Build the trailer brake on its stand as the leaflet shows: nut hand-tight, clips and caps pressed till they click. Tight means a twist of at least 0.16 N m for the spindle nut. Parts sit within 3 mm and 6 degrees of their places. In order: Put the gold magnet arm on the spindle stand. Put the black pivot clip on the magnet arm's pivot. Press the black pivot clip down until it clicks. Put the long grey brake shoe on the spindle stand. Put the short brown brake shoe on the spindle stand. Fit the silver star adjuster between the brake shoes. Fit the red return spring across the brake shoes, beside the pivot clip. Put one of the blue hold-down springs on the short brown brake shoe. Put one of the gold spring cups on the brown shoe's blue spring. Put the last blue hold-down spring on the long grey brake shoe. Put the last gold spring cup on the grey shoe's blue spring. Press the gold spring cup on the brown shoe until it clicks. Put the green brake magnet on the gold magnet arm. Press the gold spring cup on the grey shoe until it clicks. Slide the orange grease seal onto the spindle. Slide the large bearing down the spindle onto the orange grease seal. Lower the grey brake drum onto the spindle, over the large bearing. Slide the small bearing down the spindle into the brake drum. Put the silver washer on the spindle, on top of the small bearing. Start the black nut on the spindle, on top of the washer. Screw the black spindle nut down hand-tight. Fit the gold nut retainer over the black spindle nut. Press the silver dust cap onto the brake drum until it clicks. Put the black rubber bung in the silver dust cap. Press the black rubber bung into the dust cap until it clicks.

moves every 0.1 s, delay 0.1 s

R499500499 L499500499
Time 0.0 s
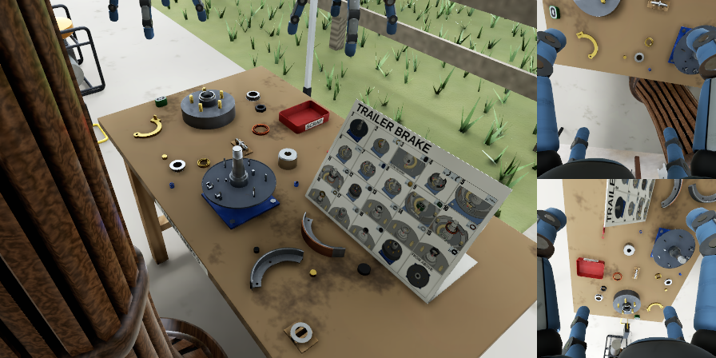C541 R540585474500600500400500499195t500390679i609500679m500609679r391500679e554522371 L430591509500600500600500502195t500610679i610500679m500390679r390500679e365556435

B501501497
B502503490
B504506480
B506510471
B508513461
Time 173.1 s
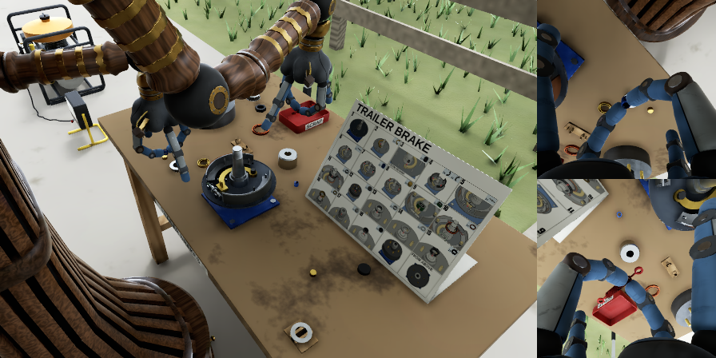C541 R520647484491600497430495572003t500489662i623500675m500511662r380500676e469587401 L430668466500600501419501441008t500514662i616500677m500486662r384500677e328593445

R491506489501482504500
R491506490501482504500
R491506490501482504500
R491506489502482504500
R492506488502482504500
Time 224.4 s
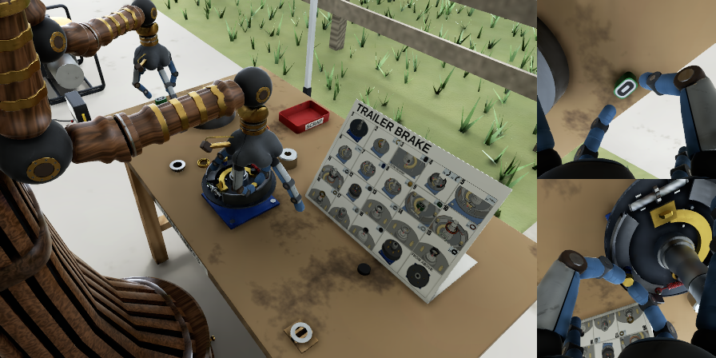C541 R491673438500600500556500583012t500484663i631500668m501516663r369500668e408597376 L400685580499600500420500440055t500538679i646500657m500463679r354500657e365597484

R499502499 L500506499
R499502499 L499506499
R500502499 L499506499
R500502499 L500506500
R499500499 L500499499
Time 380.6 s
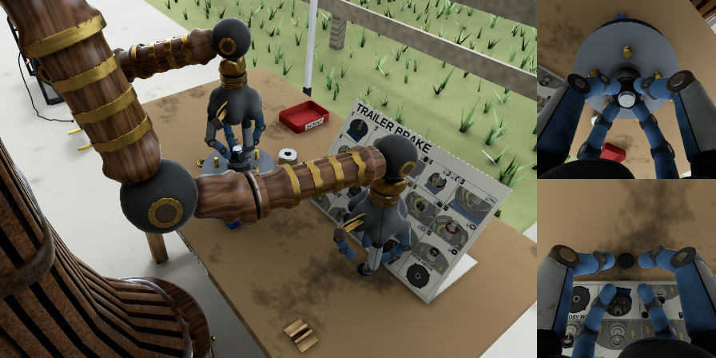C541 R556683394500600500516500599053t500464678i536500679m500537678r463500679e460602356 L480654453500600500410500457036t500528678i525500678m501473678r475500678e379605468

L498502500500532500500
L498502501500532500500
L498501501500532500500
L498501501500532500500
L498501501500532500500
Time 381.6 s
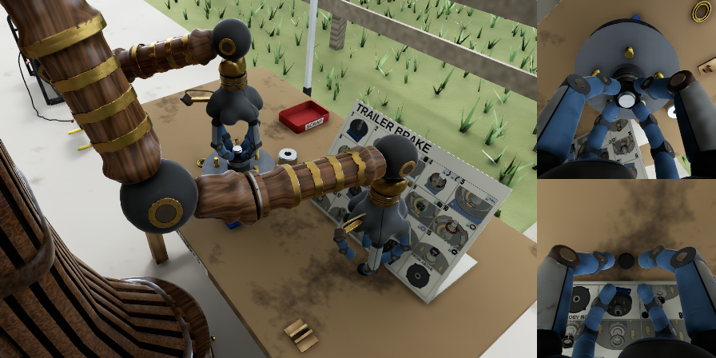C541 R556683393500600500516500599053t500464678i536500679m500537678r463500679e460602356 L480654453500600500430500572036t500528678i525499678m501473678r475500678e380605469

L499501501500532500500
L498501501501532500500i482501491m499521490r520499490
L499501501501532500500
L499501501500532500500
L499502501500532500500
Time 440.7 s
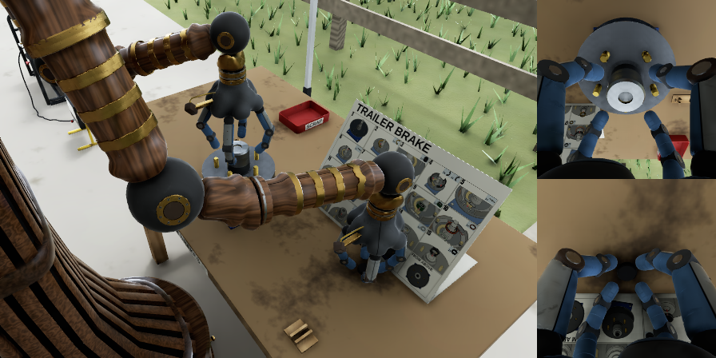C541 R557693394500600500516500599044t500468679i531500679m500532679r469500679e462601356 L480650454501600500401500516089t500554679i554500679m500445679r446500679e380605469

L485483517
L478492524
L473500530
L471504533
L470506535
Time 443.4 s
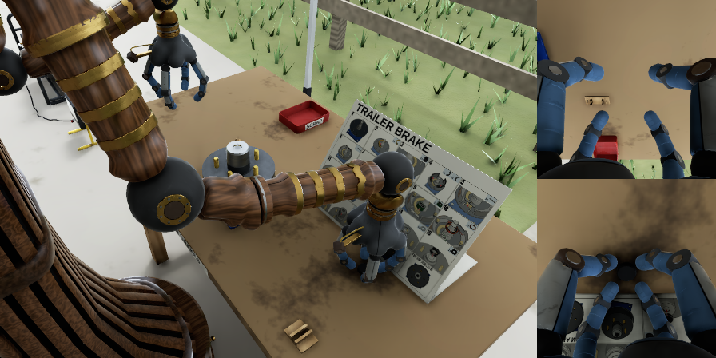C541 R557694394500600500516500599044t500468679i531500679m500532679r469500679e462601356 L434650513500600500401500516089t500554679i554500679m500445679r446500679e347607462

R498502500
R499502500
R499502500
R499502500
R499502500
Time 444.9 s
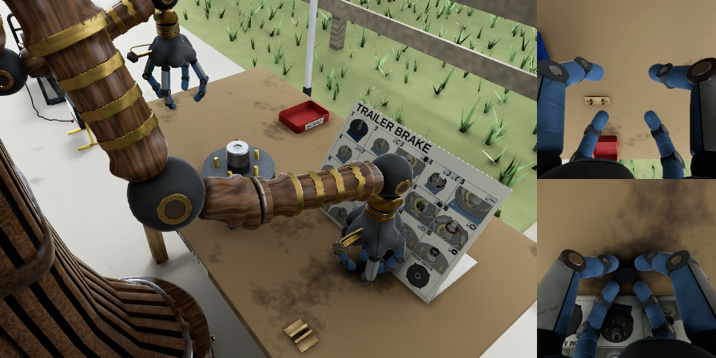C541 R557695394500600500516500599037t500472679i529500679m500529679r472500679e462601356 L434650513500600500401500516089t500554679i554500679m500445679r446500679e347607462

Rt500506500i495500500m500494500r505500500
Rt500506500i495500500m500494500r505500500
Ri495500500m500494500r505500500
R499501499t500500499i499500500m500499499r506500500
R499502499t500504498i496500498m500495498r503500499
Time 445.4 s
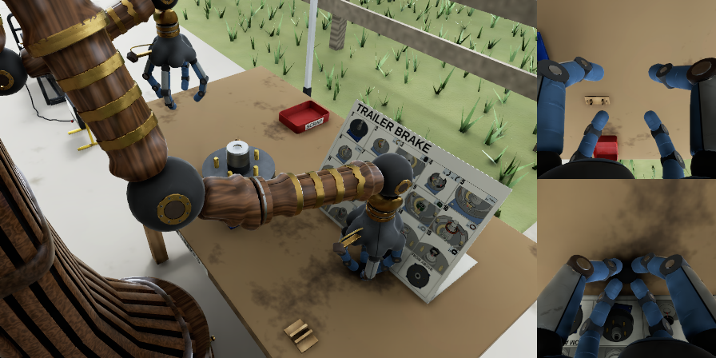C541 R557694394500600500516500599026t500478680i524500680m500523681r478500680e462601356 L434650513500600500401500516089t500554679i554500679m500445679r446500679e347607462

Rt500508496i492500496m500490495r506500496
Rt500510496i489500494m500487494r509500494
Rr509500495
Rt500508496
R499502500
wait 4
R499499500
R499498499
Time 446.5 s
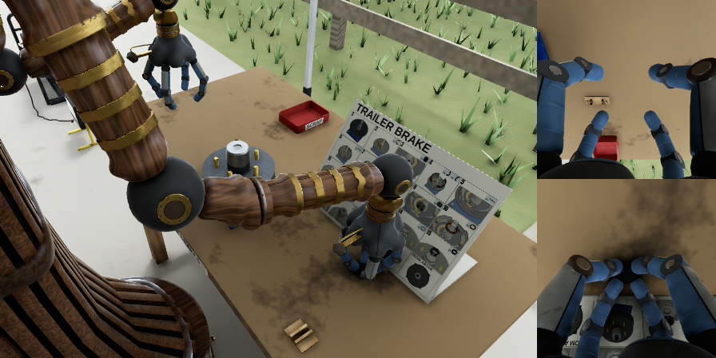C541 R557695394500600500516500599024t500479679i523500679m499523680r479500679e462601356 L434650513500600500401500516089t500554679i554500679m500445679r446500679e347607462

R499497499
R499496500
R499495500
R499494500
hold
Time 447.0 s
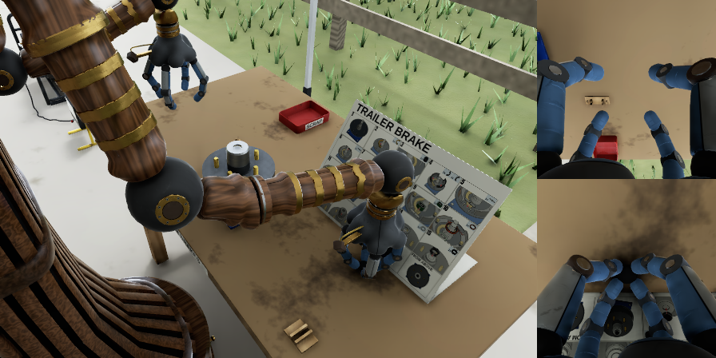C541 R557692394500600500516500599024t500479679i523500679m499523680r479500679e462601356 L434650513500600500401500516089t500554679i554500679m500445679r446500679e347607462

hold
hold
hold
R498496499
R497491498
R496484497
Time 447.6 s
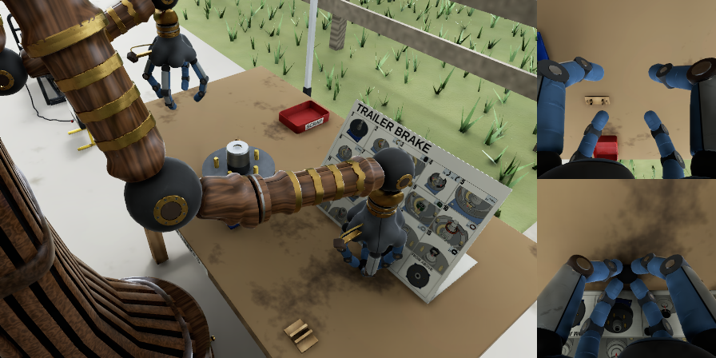C541 R556690394500600500516500599024t500479679i523500679m499523680r479500679e461602357 L434650513500600500401500516089t500554679i554500679m500445679r446500679e347607462

R494478497
R491474499
R488473502
R484475506
R479478511
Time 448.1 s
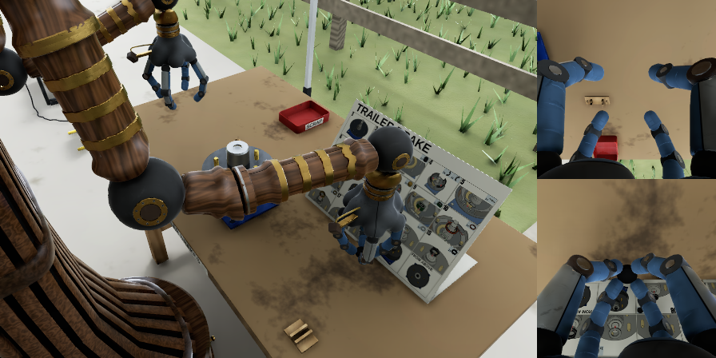C541 R552677393500600501516499599024t500479679i523500679m499523680r479500679e454604359 L434650513500600500401500516089t500554679i554500679m500445679r446500679e347607462

R476481516
R474482520i491499496m502488495
R473483520
R472484520
R473484519
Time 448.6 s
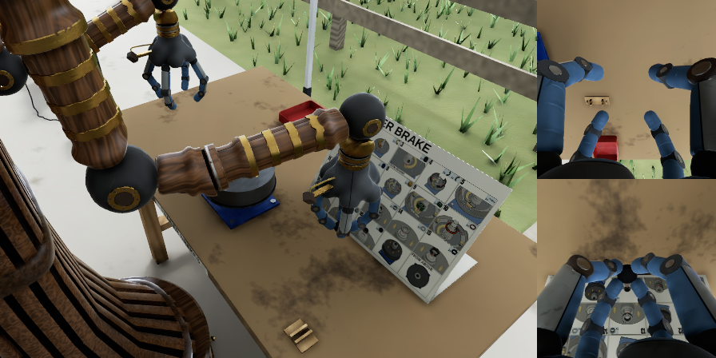C541 R539666403500600501516499599024t500479679i523500679m500523680r479500679e441607371 L434650513500600500401500516089t500554679i554500679m500445679r446500679e347607462

R473483519
R473483519m500488494e477499526
R473484519
R474484519
R474483519i490500496
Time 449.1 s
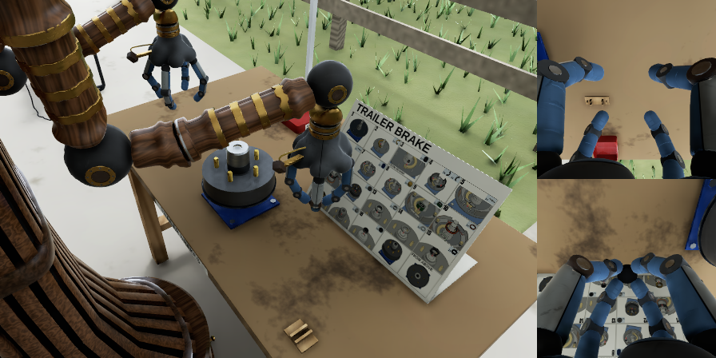C541 R525657414500600501516499599024t500479679i523500679m500523680r479500679e428606385 L434650513500600500401500516089t500554679i554500679m500445679r446500679e347607462

R474483519e480496517
R473484519
R473484519
R473485518
R473487519e481494512
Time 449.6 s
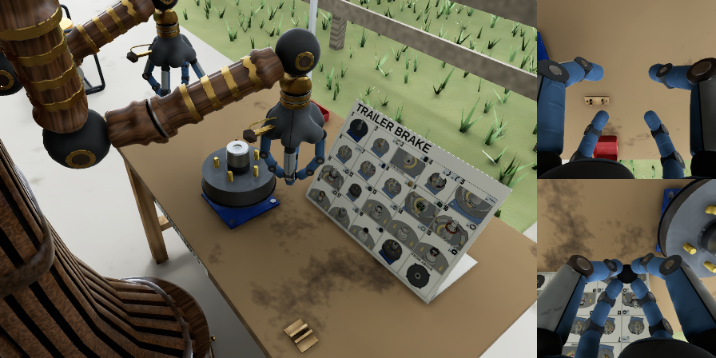C541 R511647425500600500516500599024t500479679i523500680m500523680r479500679e416604394 L434650513500600500401500516089t500554679i554500679m500445679r446500679e347607462

R473489520
R473493521
R473496522e480494508
R473499523
R474500524t500507497i490501495m500487494
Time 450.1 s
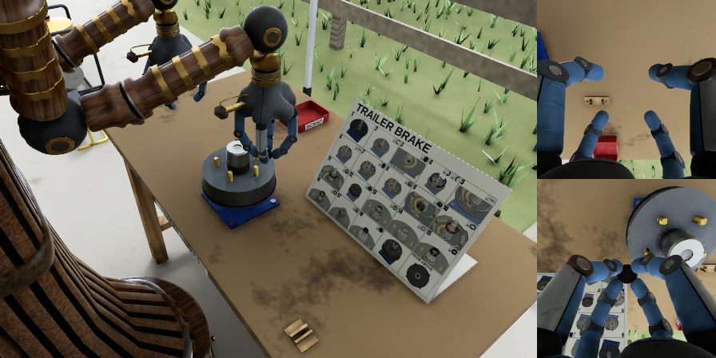C541 R497642437500600500516500599024t500479679i523500680m500523680r479500679e405601400 L434650513500600500401500516089t500554679i554500679m500445679r446500679e347607462

R473500524e481492507
R474500522
R476501520
R480501517
R486500512e490496504
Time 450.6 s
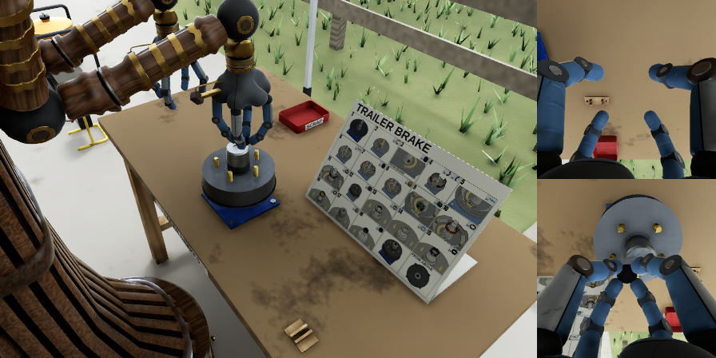C541 R484642450500600500516500599024t500479680i523500679m500522680r479500679e395597403 L434650513500600500401500516089t500554679i554500679m500445679r446500679e347607462

R491500507
R495501503
hold
R500501499
hold
hold
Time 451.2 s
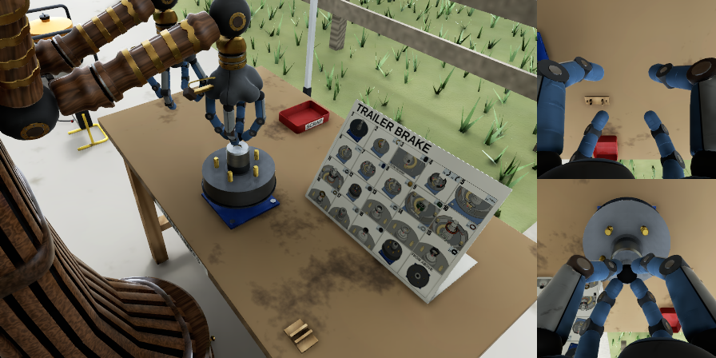C541 R480642453500600500516500599024t500479680i523500679m500522680r479500679e392596404 L434650513500600500401500516089t500554679i554500679m500445679r446500679e347607462

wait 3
R500500498
hold
R500501499
hold
R500502500
R499504500i490500494m501487493r507500496
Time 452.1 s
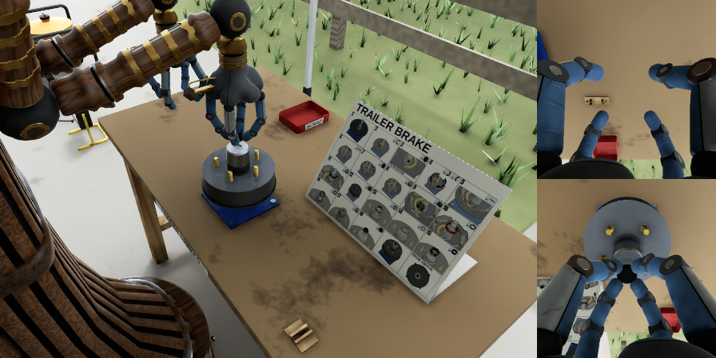C541 R481642453500600500516500599024t500479680i523500679m500522680r479500679e392596404 L434650513500600500401500516089t500554679i554500679m500445679r446500679e347607462

R499506499
R499506499
R500506499
R500507499
R500507499
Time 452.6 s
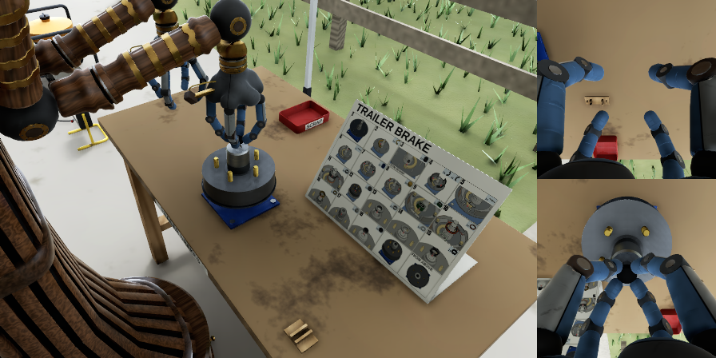C541 R481645453500600500516500599024t500478680i523500679m500522679r479500678e392596404 L434650513500600500401500516089t500554679i554500679m500445679r446500679e347607462

R499506499
R499505499
hold
R500502499
R500501499
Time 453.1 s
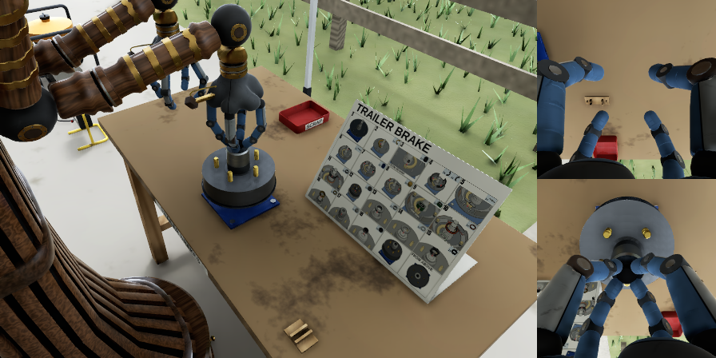C541 R481647453500600500516500599024t500478680i523500679m500522679r479500678e391596403 L434650513500600500401500516089t500554679i554500679m500445679r446500679e347607462

hold
hold
R499501499
R499502499i490500496m501488494
hold
R499502499
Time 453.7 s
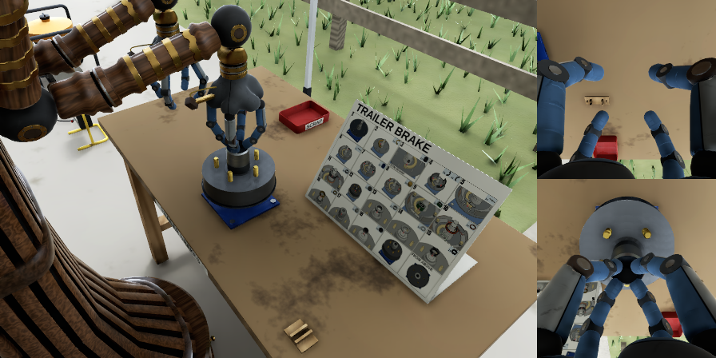C541 R481648453500600500516500599024t500478680i523500679m500522679r479500678e391596403 L434650513500600500401500516089t500554679i554500679m500445679r446500679e347607462

R499503499
hold
R500501499
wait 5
R499501500
hold
hold
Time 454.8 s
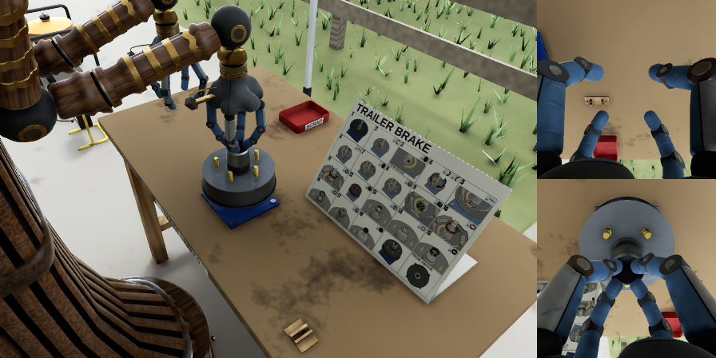C541 R481648453500600500516500599024t500478680i523500679m500522679r479500678e391596403 L434650513500600500401500516089t500554679i554500679m500445679r446500679e347607462

R500502500
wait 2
R500501499t500506497i493500497m501492496r505501498
Rt500501499i498500499m500498499r501500499
Rt500499500i501500500m500501500r499500500
Rt500498500i501500500m500501500r499500500
Rt500498500i502500500m500502500r498500500
